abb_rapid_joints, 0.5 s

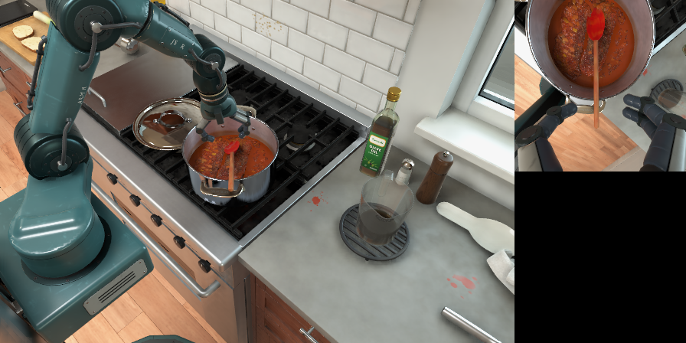R joints -57 69 23 112 -1 36 27, 472 49 254, 14 -5 -99, 78 -61 14, 55, tips 0 -35 113, 10 34 113, -10 34 113. Torso joints 905. Camera 20 -489 900, 48 47 -74, 69 -72 0
MoveAbsJ [-57.5,69.0,23.3,111.6,-1.3,36.5,27.1], vmax, fine, tool0;
g_MoveTo 55.4;
Set_thumb [0.0,-35.5,112.5];
Set_index [9.7,34.3,113.4];
Set_middle [-9.7,34.3,113.4];
Set_torso [904.6];

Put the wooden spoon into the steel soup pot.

MoveAbsJ [-57.3,69.0,23.3,111.5,-1.3,36.4,26.9], vmax, fine, tool0;
g_MoveTo 56.2;
Set_thumb [0.0,-36.0,112.9];
Set_index [9.7,34.6,113.4];
Set_middle [-9.7,34.6,113.5];
